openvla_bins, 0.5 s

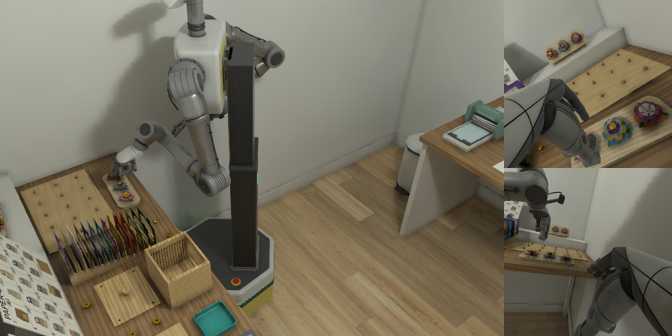R -309 -132 2264, -34 94 7, -88 -29 -38, 104, tips 9 -10 133, 25 112 135, 6 113 135, -11 113 131. L -530 25 2004, -13 76 64, 83 -27 49, 13, tips 16 -29 122, 18 -72 124, 6 -47 80, -11 -43 71. Base. Camera 1349, 0 -79 -62

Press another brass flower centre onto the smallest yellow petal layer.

128 128 128 128 128 128 255 128 128 128 128 128 128 128 128 128 128 128 128 172 138 113 135 70 82 32 128 128 128 128 128 128 128 128 128 128 128 128 128 128 128
